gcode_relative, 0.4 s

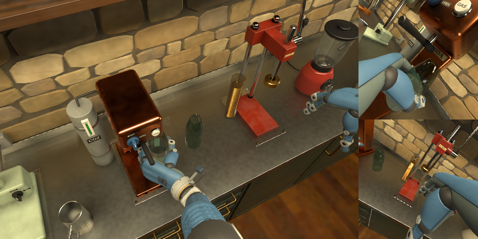R 508 -224 271, 0 0 -100, 100 0 0, 154, tips 26 -17 196, 37 167 198, 7 168 200, -22 168 194. L 802 319 147, 87 -43 -25, -45 -90 -2, 34, tips 27 -42 197, 37 -103 199, 7 -101 199, -22 -112 193. Camera 272 492 1048, 53 -26 -81, -45 -89 0

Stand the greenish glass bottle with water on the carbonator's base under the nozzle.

T1 G91 G1 X0.2 Y1.2 Z0.2
T2 G91 G1 X0.6 Y37.7 Z-18.7 A-0.2 B0.3 C-2.4 S19.3
